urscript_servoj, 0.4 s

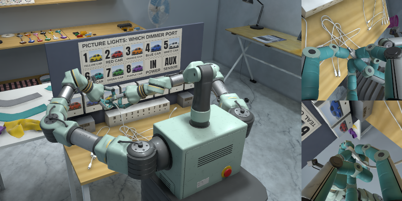R joints 99 26 -94 115 -154 56 119, 574 71 235, 64 62 -45, -77 52 -38, 24, tips 0 28 103, 14 8 148, -14 8 148. L joints 90 35 -73 77 -87 90 -74, 582 81 223, 0 -71 -70, 1 -70 71, 14, tips 0 16 132, 13 -7 132, -13 -7 132. Torso joints 279. Base. Camera -626 583 924, 76 -45 -47, -51 -86 0
servoj([1.7324, 0.4608, -1.6448, 2.0038, -2.6944, 0.9759, 2.0776]) # right
rq_move(211) # right
set_thumb([0.000, 0.028, 0.103]) # right
set_index([0.014, 0.008, 0.148]) # right
set_middle([-0.014, 0.008, 0.148]) # right
servoj([1.5776, 0.6093, -1.2762, 1.3407, -1.5210, 1.5688, -1.2955]) # left
rq_move(230) # left
set_thumb([0.000, 0.016, 0.132]) # left
set_index([0.013, -0.007, 0.132]) # left
set_middle([-0.013, -0.007, 0.132]) # left
set_torso([0.279])
set_base([0.000, 0.000, 0.0000])

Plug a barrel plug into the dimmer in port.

rq_move(244) # right
set_thumb([0.000, 0.028, 0.102]) # right
set_index([0.004, 0.003, 0.145]) # right
set_middle([-0.005, 0.003, 0.147]) # right
rq_move(255) # left
set_thumb([0.000, 0.013, 0.131]) # left
set_index([0.012, -0.005, 0.131]) # left
set_middle([-0.012, -0.005, 0.131]) # left
